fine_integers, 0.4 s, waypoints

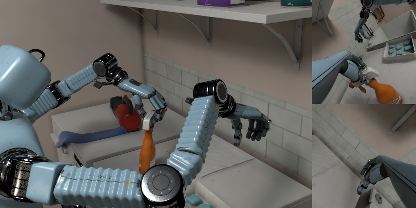R 702 -220 211, 0 0 -100, 99 17 0, 46, tips 16 58 128, 25 120 127, 6 120 127, -11 121 122, -27 124 106. L 536 87 212, 0 0 -100, -67 74 0, 19, tips 16 -73 127, 25 -108 127, 7 -108 127, -11 -107 122, -28 -108 106. Camera 22 -982 695, 43 84 -34, 88 -47 -6
70213,-21980,21067,20243,24012,-19,4609,1606,5784,12772,2485,12045,12719,643,12039,12709,-1123,12135,12242,-2729,12419,10631,53611,8728,21170,11233,-29303,-60,1862,1621,-7256,12721,2518,-10785,12739,652,-10752,12728,-1113,-10716,12235,-2790,-10771,10593

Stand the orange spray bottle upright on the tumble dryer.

70202,-22015,21075,20255,24004,-17,4619,1616,5776,12691,2480,11997,12780,639,12018,12771,-1125,12115,12241,-2725,12402,10633,53469,8985,23682,11500,-29351,508,301,1778,-9060,11866,2314,-9292,12471,650,-9786,12570,-1113,-10316,12135,-2788,-10635,10593
